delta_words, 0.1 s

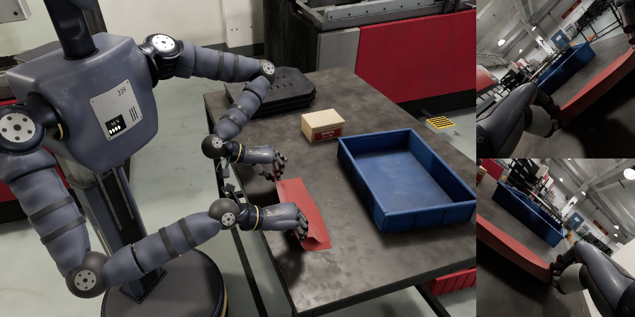R 97 712 597, 45 89 7, 87 -46 18, 0, tips 16 34 125, 24 49 125, 5 49 126, -13 48 122, -28 49 109. L 65 713 811, 45 89 6, -89 45 1, 1, tips 14 -33 125, 20 -49 125, 5 -48 125, -13 -48 122, -28 -88 110. Camera 1616, -5 61 79, 100 8 0

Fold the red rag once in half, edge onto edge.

R left 7 down 8 near 2 tipright 2 open 1t501528489i496487494m501494496r500499499l500500500 L left 7 down 8 near 2 tipright 1 close 1t503474490i499513494m500507497r500501500l501499499
